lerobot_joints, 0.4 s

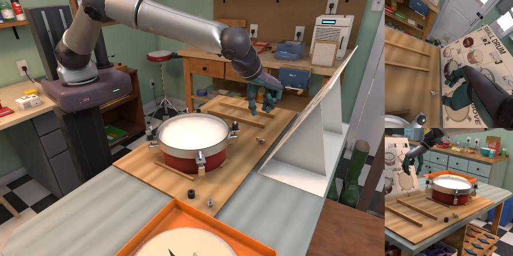R joints -1 61 34 53 2 50 -60, 681 282 135, 0 0 -100, 29 96 0, 28, tips 15 25 124, 24 68 125, 7 69 125, -10 40 66, -21 39 60. Torso joints 754. Base. Camera 1039 -318 469, -64 58 -50, 69 72 -5
{"j1.pos": -1.0, "j2.pos": 60.6, "j3.pos": 34.4, "j4.pos": 53.0, "j5.pos": 1.6, "j6.pos": 50.0, "j7.pos": -59.9, "grip.pos": 30, "thumb_x.pos": 14.8, "thumb_y.pos": 25.1, "thumb_z.pos": 124.4, "index_x.pos": 23.7, "index_y.pos": 68.2, "index_z.pos": 125.1, "middle_x.pos": 6.6, "middle_y.pos": 68.7, "middle_z.pos": 125.2, "ring_x.pos": -9.6, "ring_y.pos": 40.4, "ring_z.pos": 65.7, "little_x.pos": -21.4, "little_y.pos": 39.0, "little_z.pos": 59.6, "t1.pos": 754.0, "forward.pos": 0.0, "left.pos": 0.0, "turn_left.pos": 0.0}

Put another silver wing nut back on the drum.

{"j1.pos": -3.1, "j2.pos": 69.1, "j3.pos": 35.7, "j4.pos": 45.7, "j5.pos": 0.4, "j6.pos": 52.9, "j7.pos": -67.4, "grip.pos": 29, "thumb_x.pos": 14.5, "thumb_y.pos": 24.3, "thumb_z.pos": 124.4, "index_x.pos": 23.7, "index_y.pos": 68.1, "index_z.pos": 125.1, "middle_x.pos": 6.6, "middle_y.pos": 68.6, "middle_z.pos": 125.3, "ring_x.pos": -9.6, "ring_y.pos": 40.3, "ring_z.pos": 65.1, "little_x.pos": -21.2, "little_y.pos": 39.0, "little_z.pos": 59.0, "t1.pos": 754.0, "forward.pos": 0.1, "left.pos": -0.1, "turn_left.pos": 0.0}
